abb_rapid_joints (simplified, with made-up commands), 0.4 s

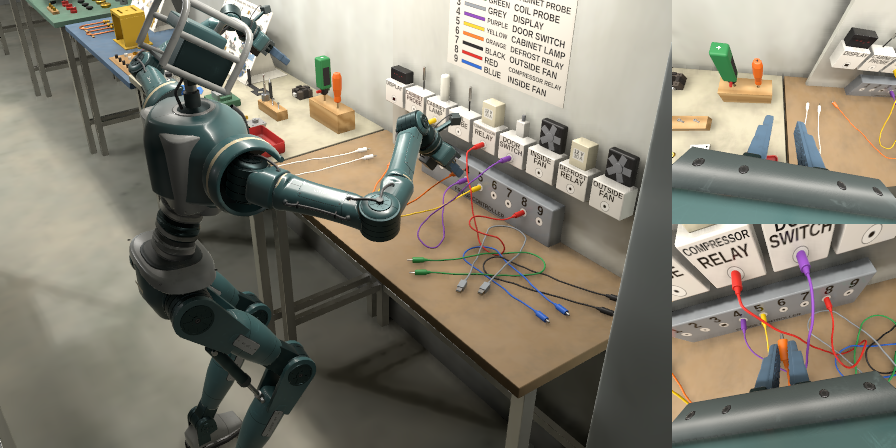R joints 77 58 -64 104 -122 76 45, 585 -299 172, 65 -2 -76, -2 -100 1, 12. L joints 134 86 -104 113 -88 73 18, 468 388 304, 70 -14 -70, -20 -98 0, 30. Torso joints 330. Base. Camera -488 -1530 1021, 43 74 -53, 85 -52 -4
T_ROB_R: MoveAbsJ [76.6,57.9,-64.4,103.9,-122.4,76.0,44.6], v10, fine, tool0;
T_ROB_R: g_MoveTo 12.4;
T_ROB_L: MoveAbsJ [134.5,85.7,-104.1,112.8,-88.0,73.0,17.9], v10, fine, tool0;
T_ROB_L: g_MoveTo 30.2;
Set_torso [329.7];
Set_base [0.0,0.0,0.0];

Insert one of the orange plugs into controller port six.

T_ROB_R: MoveAbsJ [70.9,52.1,-69.8,89.7,-127.4,61.5,40.4], v300, fine, tool0;
T_ROB_R: g_MoveTo 0.1;
T_ROB_L: MoveAbsJ [134.5,85.6,-104.1,112.8,-88.0,73.0,17.9], v10, fine, tool0;
